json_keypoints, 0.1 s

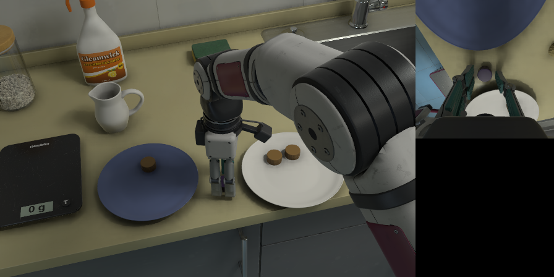R 471 -559 27, 0 0 -100, -34 -94 0, 44. Camera 595 42 739, -11 -70 -70, -98 21 -6
{"arm": {"points": [471.2, -559.4, 147.1, 481.9, -529.2, 27.1, 459.9, -589.5, 27.1]}}

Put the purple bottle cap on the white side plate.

{"arm": {"points": [471.8, -559.2, 145.1, 479.1, -538.5, 25.1, 463.9, -579.8, 25.1]}}
